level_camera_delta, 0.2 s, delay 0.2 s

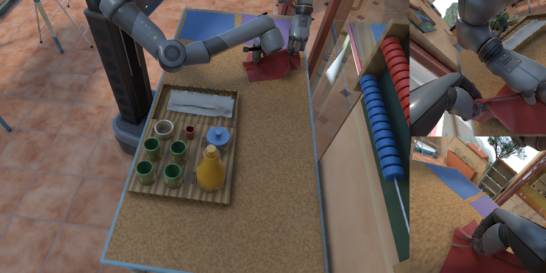R 222 801 977, -1 100 10, 1 -10 99, 0, tips 21 38 124, 24 54 123, 6 51 120, -13 40 67. L 345 727 947, 0 100 0, 13 0 99, 0, tips 23 -39 123, 24 -55 123, 6 -49 120, -13 -40 67. Base. Camera 836, 0 81 59, 100 0 0

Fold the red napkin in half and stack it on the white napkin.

R489476499497504500500t500505498i499494497m500498499r500500500 L498494500t501495499i499506498m500500500r500500501 B500500500
